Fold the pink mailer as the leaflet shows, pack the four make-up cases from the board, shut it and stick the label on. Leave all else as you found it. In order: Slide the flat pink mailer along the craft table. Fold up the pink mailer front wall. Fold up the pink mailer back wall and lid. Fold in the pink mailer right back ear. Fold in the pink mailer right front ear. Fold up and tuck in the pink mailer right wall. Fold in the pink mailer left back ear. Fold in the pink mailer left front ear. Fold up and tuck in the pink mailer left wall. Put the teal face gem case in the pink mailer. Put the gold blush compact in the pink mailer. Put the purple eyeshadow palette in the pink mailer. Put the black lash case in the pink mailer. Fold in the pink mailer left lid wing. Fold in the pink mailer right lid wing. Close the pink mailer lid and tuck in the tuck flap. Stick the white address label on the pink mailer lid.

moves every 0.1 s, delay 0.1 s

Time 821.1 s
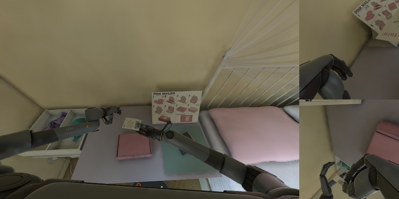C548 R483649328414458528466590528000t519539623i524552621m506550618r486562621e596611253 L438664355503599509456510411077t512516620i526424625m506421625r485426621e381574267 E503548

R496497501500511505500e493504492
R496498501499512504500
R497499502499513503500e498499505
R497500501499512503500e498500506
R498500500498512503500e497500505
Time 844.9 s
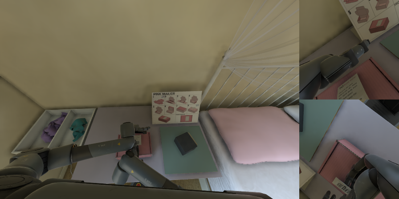C548 R478676306503521598515597479014t515514624i523544616m506544613r486562621e549625231 L480677321508596473506473404024t605434562i529395624m506393625r482393621e399601267 E503548

Ri500500499 Lt497498501
Ri500498499
Ri500496499 L499500500
L490497503501502500500
Ri500497499 L480493505502504499500
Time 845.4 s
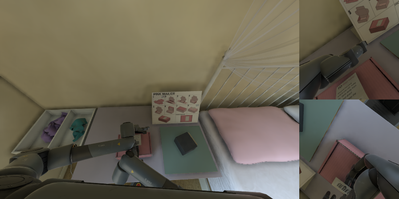C548 R478676306503521598515597479013t515514624i523542615m506544613r486562621e549625231 L479677321508596473505473404021t601431563i529393623m506393625r482393621e399601267 E503548

Ri500499500 L475492506503505498500
Ri500501500 L476493505503506497500
Ri500503501 L482495504505509497500
L487498503506512496500
Ri500503501 L490500501507513495500
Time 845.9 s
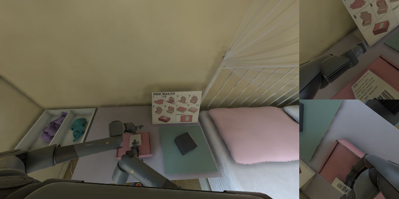C548 R478676306503521598515597479013t515514624i523542615m506544613r486562621e549625231 L468673324509597479491480402021t601431563i529393623m506393625r482393621e390593263 E503548

L491500501507513495500e488485493
Ri500501500 L490501501507513495500e490486494
Ri500499499 L490501501507513495500e491488493
Ri500497499 L490500501507513495500
L490500501507513495500
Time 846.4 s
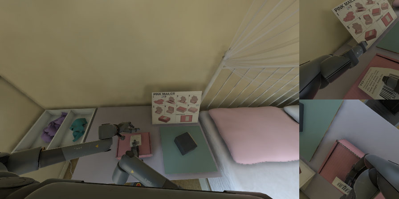C548 R478676306503521598515597479014t515514624i523544615m506544613r486562621e549624231 L463673325514598489466495406022t601431563i529393623m506393624r482393621e384585259 E503548

Ri500497500 L490500501507513495500
L490501500507512495500
Ri500499500 L490501500507512495500
Ri500501500 L492502499507513495500
Ri500503500 L494504497507513495500
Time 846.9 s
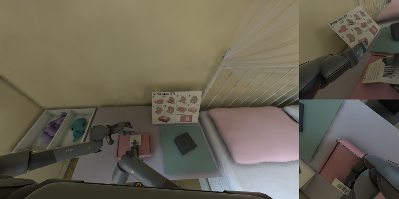C548 R478676306503521598515597479012t515514624i523541615m506544613r486562621e549625231 L458674325522598498444511418022t601431563i529393623m506393624r482393621e381581256 E503548

L496505496507513495500
Ri500503500 L497506495507513495500
Ri500502501 L497506494507513495500
Ri500500501 L496506494507513496500
Ri500497500 L496506495507513496500
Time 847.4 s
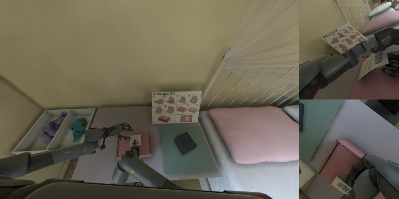C548 R478676306503521598515597479014t515514624i523545616m506544613r486562621e549625231 L455676323531595505428527436022t601431563i529393623m506393624r482393621e381583254 E503548

L497506495507513495500
Ri500497499 L497506495507513495500
Ri500498499 L497506495507513495500
Ri500499499 L497506494507513495500
Ri500502500 L497506494506513495500
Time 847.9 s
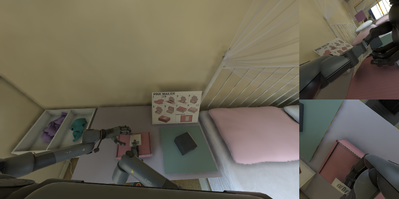C548 R478676306503521598515597479012t515514624i523541615m506544613r486562621e549625231 L454679320541591509418541461022t601431563i529393623m506393624r482393621e383586255 E503548

L497505496506512496500
Ri500503501 L498503498504507498500
Ri500503501 L500501499
Ri500502501
Ri500500501
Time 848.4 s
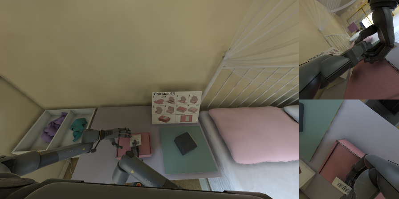C548 R478676306503521598515597479014t515514624i523544616m506544613r486562621e549624231 L453681318547588509416548475022t601431563i529393623m506393624r482393621e385589257 E503548

Ri500498500
Ri500497499
Ri500496498
hold
Ri500498498
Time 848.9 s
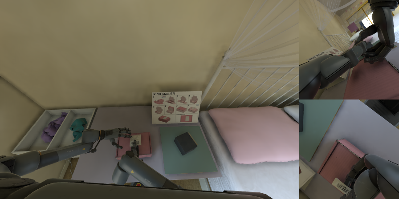C548 R478676306503521598515597479012t515514624i523541615m506544613r486562621e549624231 L453681318547588509416547475022t601431563i529393623m506393624r482393621e385588257 E503548

Ri500500499
Ri500503501
Ri500504502
Ri500505503
hold
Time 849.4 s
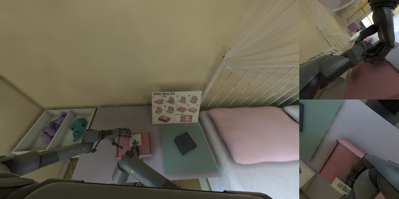C548 R478676306503521598515597479013t515514624i523543615m506544613r486562621e549625231 L453681318547588509416547475022t601431563i529393623m506393624r482393621e385588258 E503548

Ri500501501
Ri500498500
Ri500497499
Ri500496498
Ri500496497
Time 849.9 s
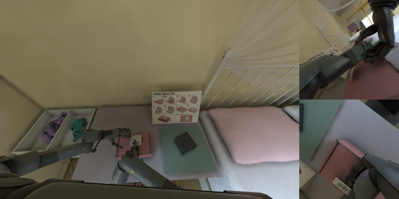C548 R478676306503521598515597479013t515514624i523543616m506544613r486562621e549625231 L453681318547588509416547475022t601431563i529393623m506393624r482393621e385588258 E503548

hold
hold
Ri500501500
Ri500504502
Ri500505503
